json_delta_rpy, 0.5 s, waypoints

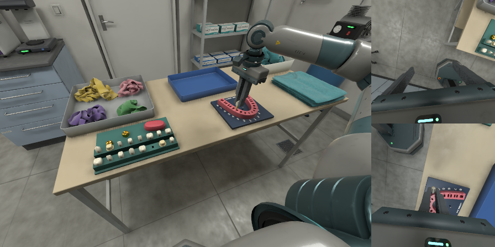R 490 -491 137, 0 1 -100, 100 0 0, 14. L 440 421 264, 0 0 -100, 33 -94 0, 128. Base. Head -28 44. Camera 127 -38 519, 64 -33 -69, -46 -89 0

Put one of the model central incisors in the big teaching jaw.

{"right": {"position": {"x": -3.5, "y": -112.1, "z": -18.4}, "rotation": {"roll": -0.6, "pitch": -0.1, "yaw": 1.8}, "grip": 0.00}, "left": {"position": {"x": -0.1, "y": -0.2, "z": 0.1}}, "head": {"pan": 0.1, "tilt": 0.0}}
